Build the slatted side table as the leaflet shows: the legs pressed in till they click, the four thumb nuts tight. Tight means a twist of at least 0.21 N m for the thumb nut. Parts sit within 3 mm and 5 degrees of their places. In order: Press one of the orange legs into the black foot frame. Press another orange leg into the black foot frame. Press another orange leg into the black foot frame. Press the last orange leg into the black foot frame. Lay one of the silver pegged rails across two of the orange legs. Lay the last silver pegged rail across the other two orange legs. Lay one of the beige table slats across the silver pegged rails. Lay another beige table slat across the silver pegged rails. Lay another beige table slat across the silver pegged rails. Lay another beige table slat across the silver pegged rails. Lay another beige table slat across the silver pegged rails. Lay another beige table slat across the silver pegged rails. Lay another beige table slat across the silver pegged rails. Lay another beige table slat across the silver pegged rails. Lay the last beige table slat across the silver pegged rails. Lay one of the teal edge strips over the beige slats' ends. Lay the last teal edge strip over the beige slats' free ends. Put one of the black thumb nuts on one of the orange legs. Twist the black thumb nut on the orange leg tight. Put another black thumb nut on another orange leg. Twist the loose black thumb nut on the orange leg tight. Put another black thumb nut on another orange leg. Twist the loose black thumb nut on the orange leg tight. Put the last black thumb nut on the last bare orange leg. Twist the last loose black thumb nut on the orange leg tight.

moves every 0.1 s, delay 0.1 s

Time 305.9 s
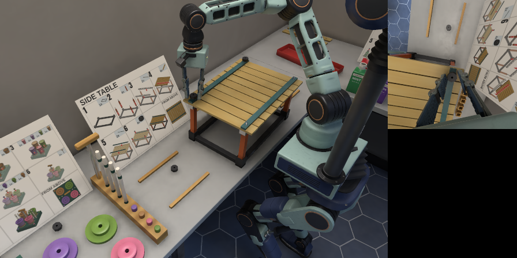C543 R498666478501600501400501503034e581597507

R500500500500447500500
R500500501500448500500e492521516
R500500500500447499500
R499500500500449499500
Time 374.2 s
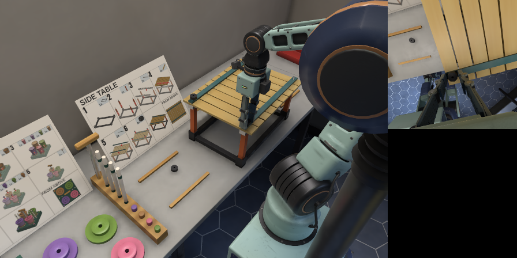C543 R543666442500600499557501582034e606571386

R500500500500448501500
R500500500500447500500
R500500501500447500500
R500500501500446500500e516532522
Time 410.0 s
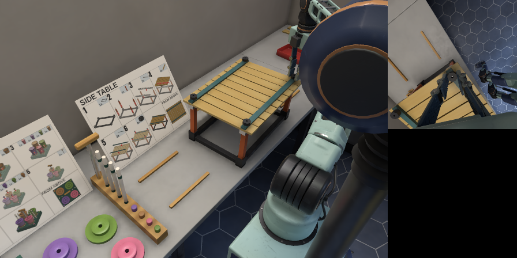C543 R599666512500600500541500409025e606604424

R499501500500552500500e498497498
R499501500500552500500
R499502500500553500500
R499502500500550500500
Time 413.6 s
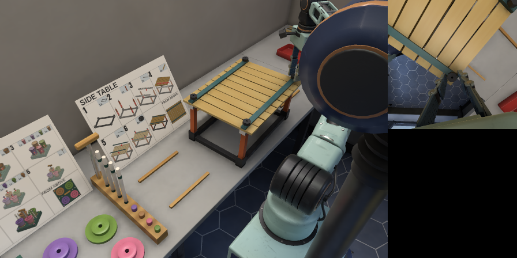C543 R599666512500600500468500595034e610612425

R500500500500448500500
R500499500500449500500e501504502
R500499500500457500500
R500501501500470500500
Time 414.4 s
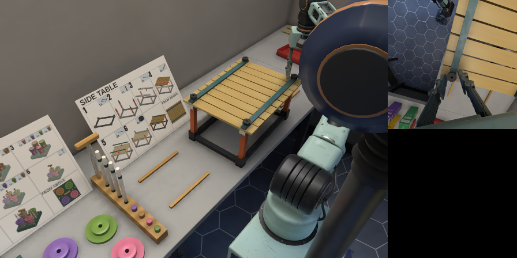C543 R599666512501600500401501515034e610615426

hold
R500500500
hold
hold
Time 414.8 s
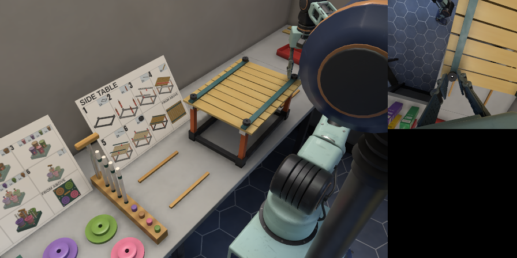C543 R599666512501600500401501516026e610615426

hold
R499500500500511501500
R499500500500524501500
R499500500500537500500e499500501
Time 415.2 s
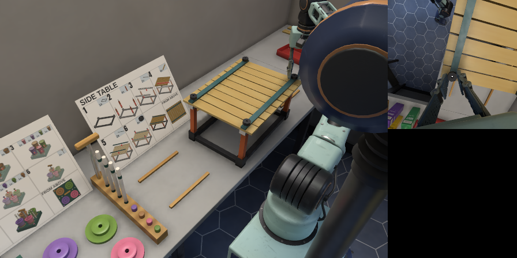C543 R599666512500600500403500522025e610614426

R499500500500548501500
R499500500500554501500
R499500500500554500500e499497499
R499500500500553501500
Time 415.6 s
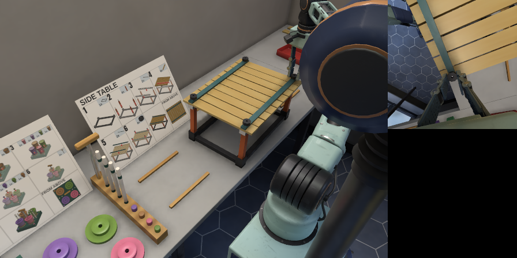C543 R600666512501600500446500584025e610613426

R498500500501553501500
R498500500501554500500e500497499
R498500500500554501500
R498500500501553501500
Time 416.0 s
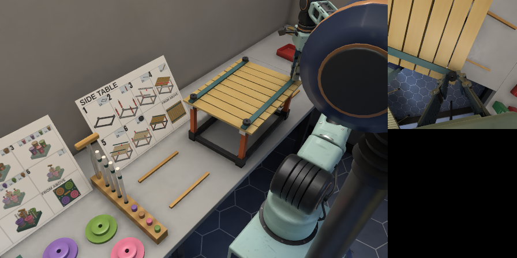C543 R600666512501600500514500599025e609612426

R498500501501553500500e500496498
R499501501500553501500
R499501501501554501500
R499501501501554500500e499495498
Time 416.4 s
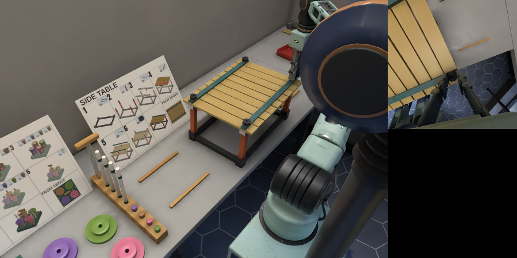C543 R600666512500600499581500558025e609610425

R499501501501554500500
R499501501501554500500e499496498
R499501501501554500500
R499501501500554500500
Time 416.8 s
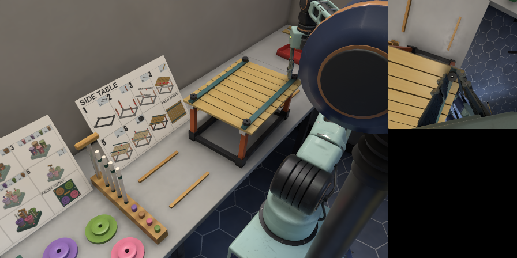C543 R599666512500600500598500481025e608608425

R499501501500554500500e498496499
R499501501501554500500
R499501500500554500500
R499501500500553500500e497496499
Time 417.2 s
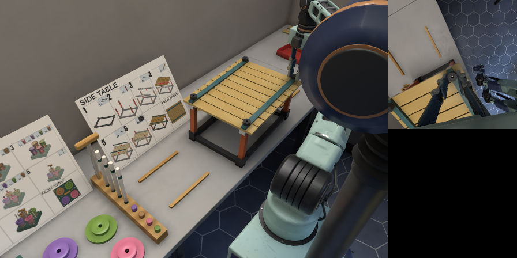C543 R599666512500600500544500410025e606604424

R500501500500553500500
R500502500500553500500
R500502500500554500500e498494498
R500502500500554500500
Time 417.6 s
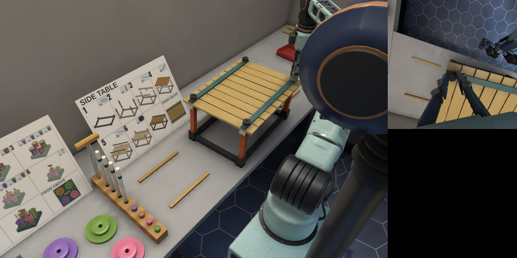C543 R599666512500600500466500406025e604602424

R499502499500552500500e497495499
R499502499500542500500
R499502499500530500515
R499502499500516500509
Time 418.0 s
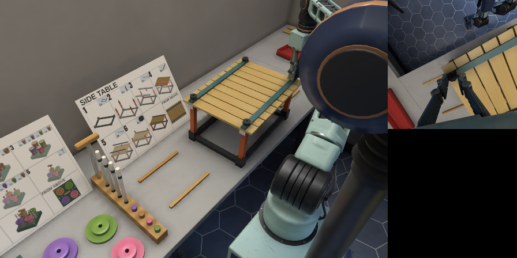C543 R599666512500600500416500446025e603601424

R500501500500506500500
hold
R501500500500498500500
R500500500500489500500
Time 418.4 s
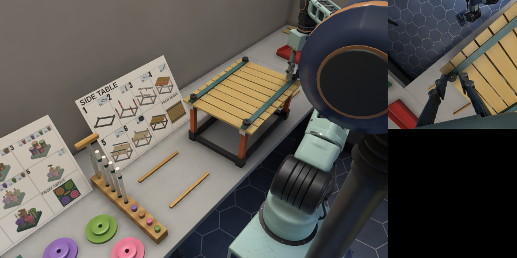C543 R599666512500600500409500459034e602600424

R500500500500477500500e504504500
R500500500500463500500
R501500500500452500500
R500499500500447500500e505506501
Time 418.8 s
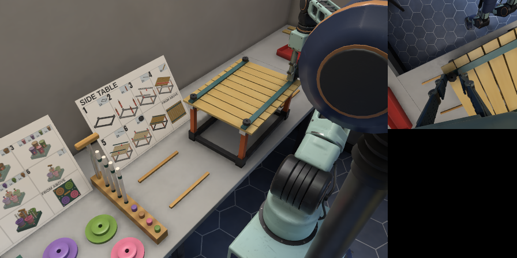C543 R599666512500600500427500432034e603601424

R500499500500448500500
R500500500500448500500e505507501
R500500500500448500500
R500500500500447500500
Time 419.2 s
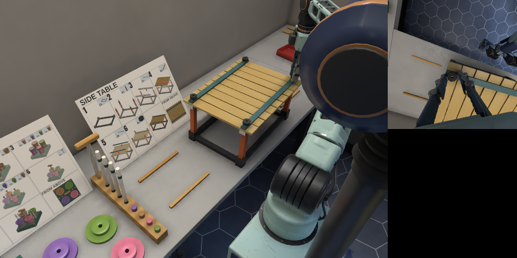C543 R599666512500600500498500400034e605604424

R500500500500446500500e504507501
R500501500500447499500
R500501500500447500500
R500500500500447500500e503506501
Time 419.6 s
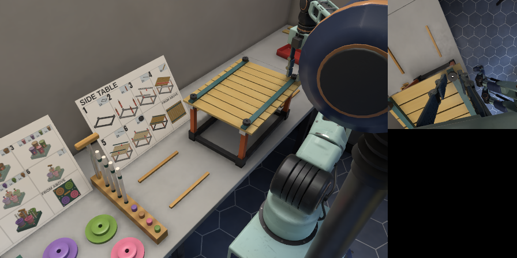C543 R599666512500600500577500436034e607606424

R501500500500446500500
R500500500500448500500
R500499500500447499500e502505502
R500500500500447499500
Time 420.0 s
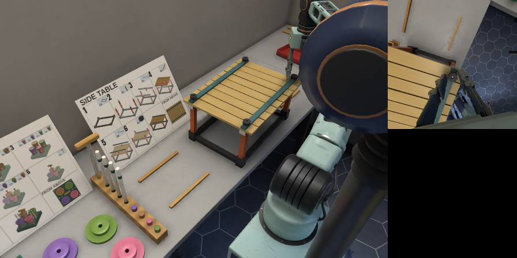C543 R599666512500600500600500501034e608608425

R500500500500447500500
R500500500500446500500e503507502
R500500500500447500500
R500501501500446500500
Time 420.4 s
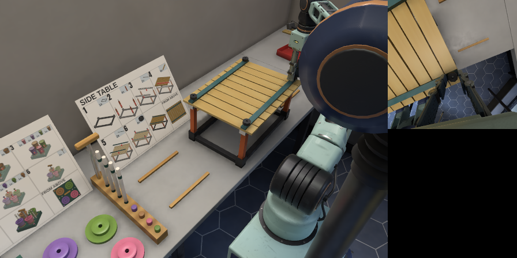C543 R599666512500600500569500572034e609610425

R500499501500447499500e500504502
R499499500500447499500
R500500500500447500500
R500500500500446500500e502505501
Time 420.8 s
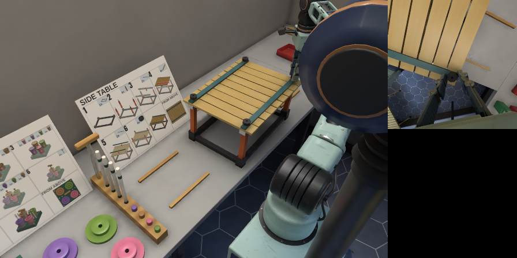C543 R599666512500600500497500600034e610612426

R500500500500447500500
R500501500500447499500
R500500500500450499500e501505501
R500500500500458500500
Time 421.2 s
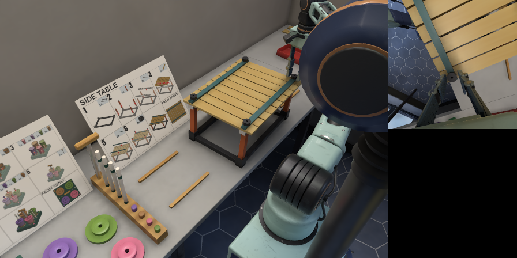C543 R599666512500600500426500567034e610614426

R500500500500470500500
R500500500500484500500
R500500500500495500500
hold
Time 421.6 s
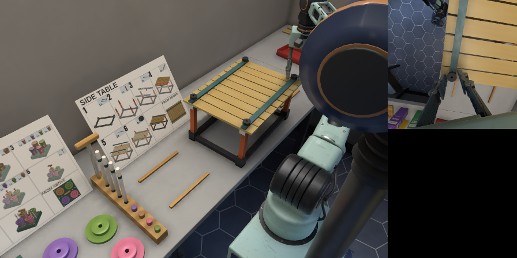C543 R599666512500600500403500526034e611615426

R500500500500500500466
hold
R500500500
hold
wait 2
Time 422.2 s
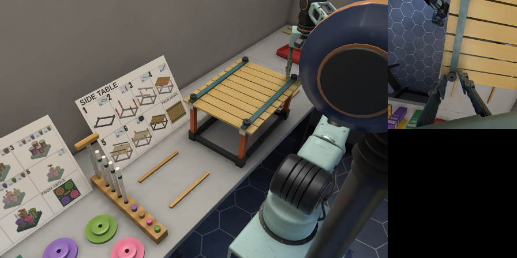C543 R599666512500600500403500525033e611615426

hold
hold
hold
hold
R499500500500511500500
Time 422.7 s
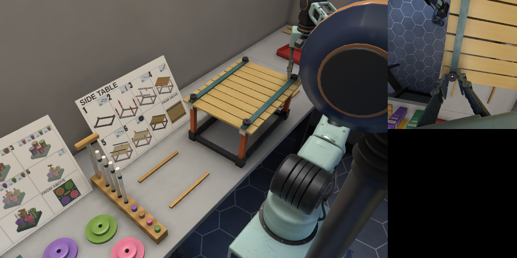C543 R599666512500600500403500525025e611615426

R499500500500524500500
R499500500500538500500e499500501
R499500500500547500500
R499500500500551500500
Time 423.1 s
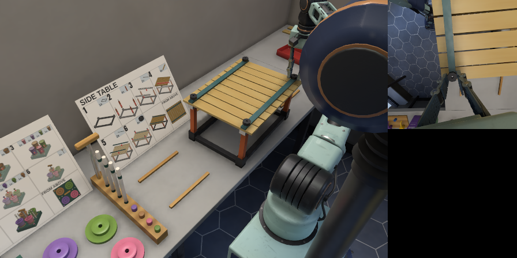C543 R599666512500600500422500563025e610614426

R499500500500552500500e499497499
R499500500500552501500
R499500500500553501500
R499500500500553500500e499497499
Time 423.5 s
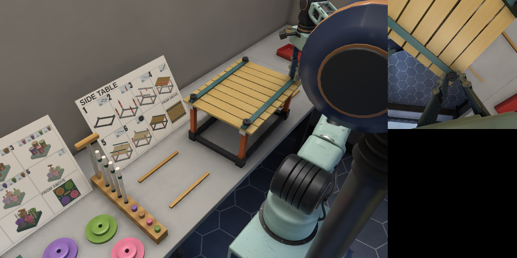C543 R600666512500600500479500598025e610613426

R499500500500552500500
R499500500501552500500
R499501500501553500500e500497500
R499501501500553501500
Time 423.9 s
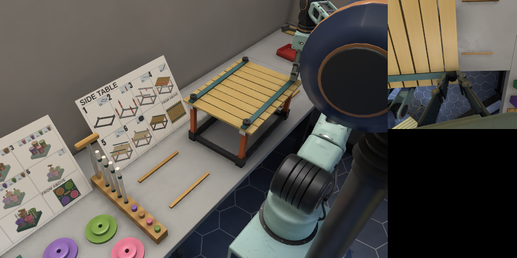C543 R599666512501600500556500583025e609610425

R499501501500552501500
R499501501501553500500e499495498
R499501501501553500500
R499501501501553501500
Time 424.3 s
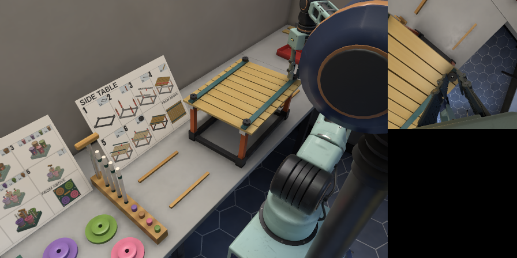C543 R599666512501600500598499518025e608609425

R499501501500553500500e498496499
R499501501500551500500
R499501500500552500500
R499501500500553500500e498496498
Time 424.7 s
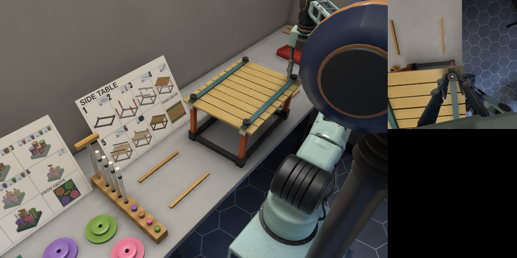C543 R599666512500600500576500435025e606606425

R499501500500552500500
R499501500500553500500
R499501500500552500500e498496499
R499502500500553500500
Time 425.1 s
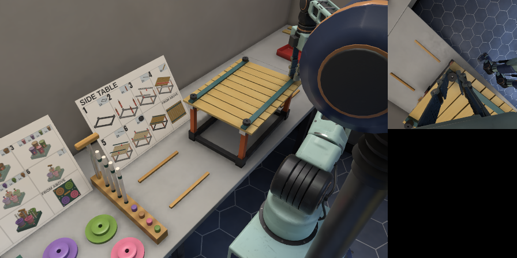C543 R599666512500600500517500401025e605604424

R499502500500552500500
R499502500500552500500e497495499
R499502500500550500500
R499502499500541500500
